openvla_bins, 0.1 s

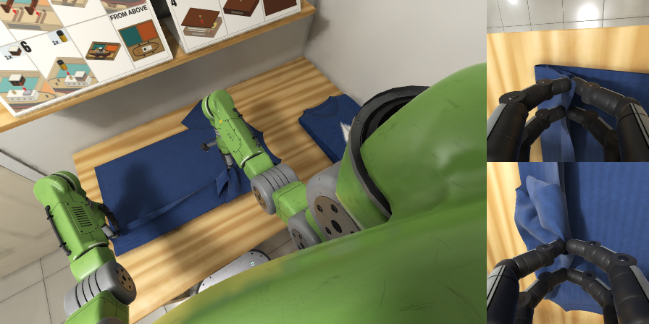R -40 3 870, 14 67 73, -44 -62 65, 0, tips 18 -9 144, 18 6 144, -18 4 143, -18 -6 143. L -442 237 781, 13 67 73, -44 -62 65, 0, tips 18 9 145, 18 -4 142, -18 -9 144, -18 7 143. Base. Camera 1661, 0 -46 -89

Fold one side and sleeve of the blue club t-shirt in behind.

125 126 136 127 129 127 0 128 128 128 128 128 128 128 128 128 128 128 128 125 126 133 126 129 128 0 128 128 128 128 128 128 128 128 128 128 128 128 128 128 128
